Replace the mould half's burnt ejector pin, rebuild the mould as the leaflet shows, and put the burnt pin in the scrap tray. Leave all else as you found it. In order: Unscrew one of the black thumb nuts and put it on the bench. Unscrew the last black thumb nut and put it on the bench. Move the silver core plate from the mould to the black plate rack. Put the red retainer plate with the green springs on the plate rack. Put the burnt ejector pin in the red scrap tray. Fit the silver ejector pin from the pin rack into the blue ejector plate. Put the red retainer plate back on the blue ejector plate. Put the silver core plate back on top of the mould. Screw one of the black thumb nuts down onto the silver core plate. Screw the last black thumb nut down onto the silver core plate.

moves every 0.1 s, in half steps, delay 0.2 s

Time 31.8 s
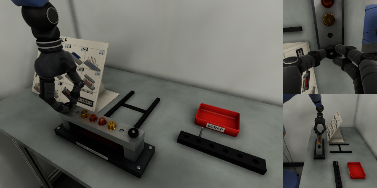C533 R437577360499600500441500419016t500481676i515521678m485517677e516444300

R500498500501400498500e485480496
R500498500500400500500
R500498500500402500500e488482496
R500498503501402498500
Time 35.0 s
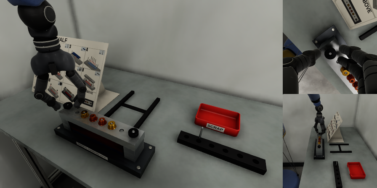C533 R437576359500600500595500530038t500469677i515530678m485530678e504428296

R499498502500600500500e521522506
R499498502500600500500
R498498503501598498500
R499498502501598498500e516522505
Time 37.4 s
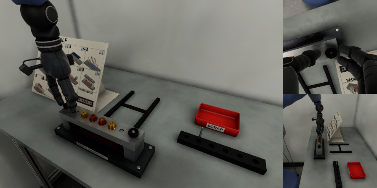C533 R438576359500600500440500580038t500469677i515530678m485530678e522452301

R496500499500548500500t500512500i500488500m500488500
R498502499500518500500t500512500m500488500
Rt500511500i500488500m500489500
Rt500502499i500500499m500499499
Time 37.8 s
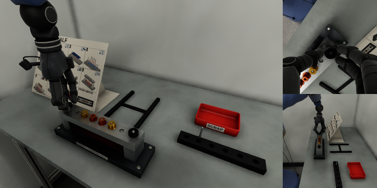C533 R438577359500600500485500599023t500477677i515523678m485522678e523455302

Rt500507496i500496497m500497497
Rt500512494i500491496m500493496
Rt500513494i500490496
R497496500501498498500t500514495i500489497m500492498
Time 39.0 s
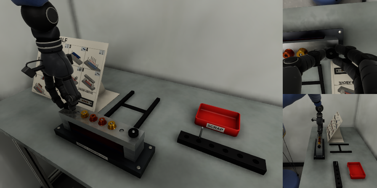C533 R438577359500600500414500551016t500480676i515521678m485517677e521452301

R499496502501400498500
R497496500501402498500e490484497
R497496500498402499500
R497496500498402499500e488482496
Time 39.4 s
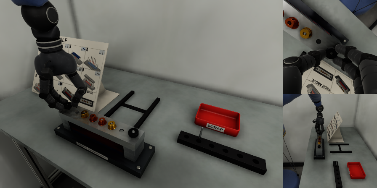C533 R438577360500600501402500481016t500481676i515521678m485517677e519448300

R497498500500402500500
R498496499501400498500e491482495
R498496499501400498500
R498498499500402500500e487482497
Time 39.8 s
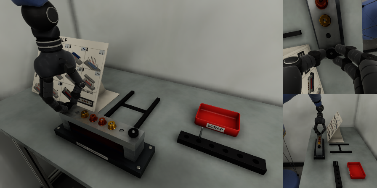C533 R437577360500600500439500420016t500481676i515521678m485518678e516444300

R500498500500402500500
R500498500501402498500e487482495
R500498500501402498500
R500498500500400500500e485482496
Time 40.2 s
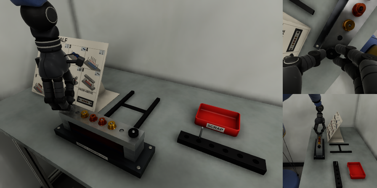C533 R436577360500600500508500400016t500481676i515521678m485518678e513440299

R500498500500400500500
R500498500501402498500
R500498500501402498500e487482495
R500498500500402500500
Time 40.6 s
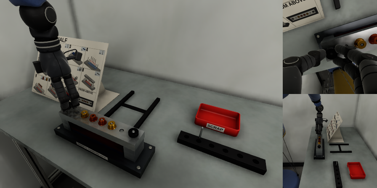C533 R436577359500600500572500431016t500481676i515520677m485518677e510436299

R500498500500402500500e487482495
R500498500500400500500
R500498500501400498500e484480495
R500500500503402500500
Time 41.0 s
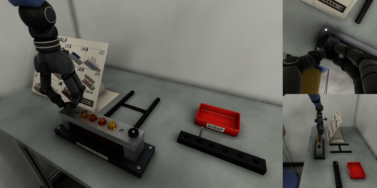C533 R436577359500600499599500487016t500480676i515520677m485517677e506432298

R500498500502402501500e486482492
R502498501500410500500
R499498502500446500500
R499498502500482500500
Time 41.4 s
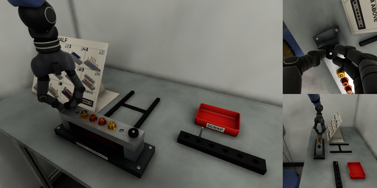C533 R437577358500600500577500564016t500480676i515520677m485517677e503427296

hold
hold
R498486503
R498476503501500498500
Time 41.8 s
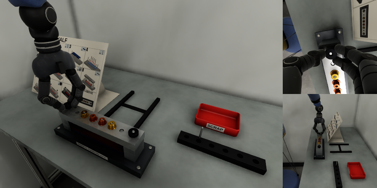C533 R437577358500600499566501575016t500480676i515520677m485517677e502426296

R495466503
R491466505501502498500
R474476510
R451486517
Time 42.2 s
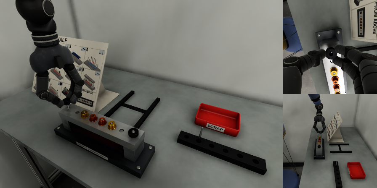C533 R437572359500600500566500575016t500480676i515520677m485517677e501424294

R425492528e448500543
R410500536e437504555
R413518533e441518563
R429540526e457532565
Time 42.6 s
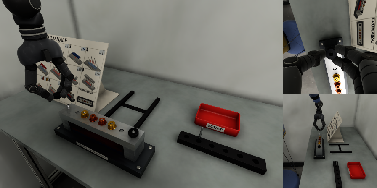C533 R425570364501600500566500575016t500480676i515520677m485517677e494422298

R455568515e475548564
R477590510e488560564
R490602503e496566560
R494596498e500564556
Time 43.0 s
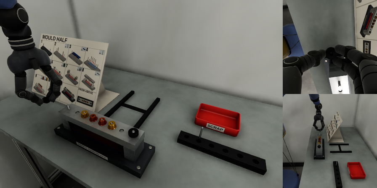C533 R413581369501600499566500575016t500480676i515520677m485517677e483428312

R497572498m500493498e502552540
R498546499e503536525
R498530499e502526517
R498520499e503518512
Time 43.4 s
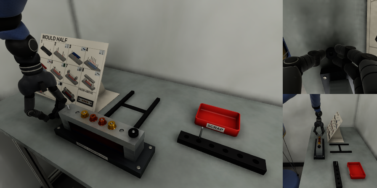C533 R412599369500600499566500575016t500480676i515520677m485517677e481440323

R497510498
hold
hold
Rt500510496i500492497m500494498
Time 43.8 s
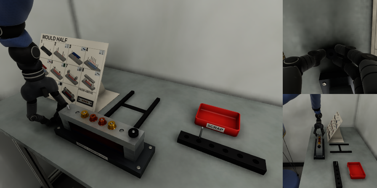C533 R412603369500600500566500575016t500480676i515520677m485518678e481444326

Rt500503499i500497499m500498499
Rt500499500i500501500m500501500
Rt500498500i500502500m500502500
Rt500497500i500503500m500503500
R498494499t500496500i500504500m500504500
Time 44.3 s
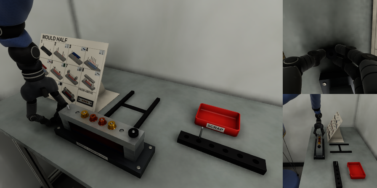C533 R412603369500600500566500575018t500479677i515521678m485519678e481444326

R498480499t500488500i500513500m500514500
R497462500500504500500i500510500
R498450499500520500500i500506500m500509500
R500444497500540500500
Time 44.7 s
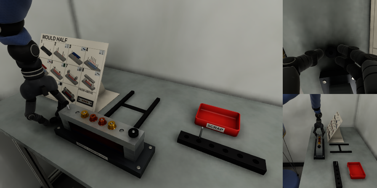C533 R412600369500600500567500575035t500471677i515529678m485527678e482443325

R498440499500566500500e520482475
R496438499500588500500e526494480
R494436501498600499500e538508484
R497436500498602499500e537508486
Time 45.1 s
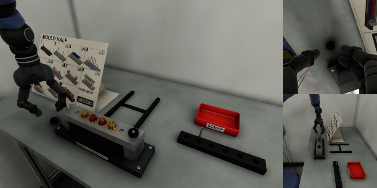C533 R412589369500600501589500546044t500466677i515533678m485533678e485438319

R498438499500602500500e526498483
R495438496500602500500e522494482
R502444494500602500500e525498481
R517454488498602499500e533502477
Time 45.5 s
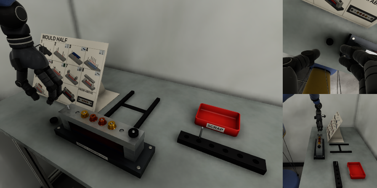C533 R412575369500600501596500472044t500466677i515533678m485533678e492437315

R539470480498602499500e551510471
R559484470500604500500e567518463
R571494464500606500500e577524456
R576498461500606500500e577528454
